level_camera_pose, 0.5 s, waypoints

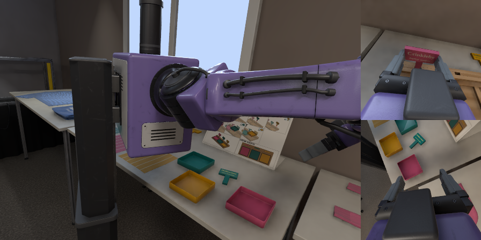R 406 227 527, -35 77 54, 84 0 55, 94. L -214 371 1426, 62 34 70, 75 0 -66, 79. Base. Camera 473, 2 29 96, 100 -8 0
R602557382465577554584500555094 L446593606562534570575500434079 B500500500

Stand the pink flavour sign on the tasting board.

L446596606562535570575500434069
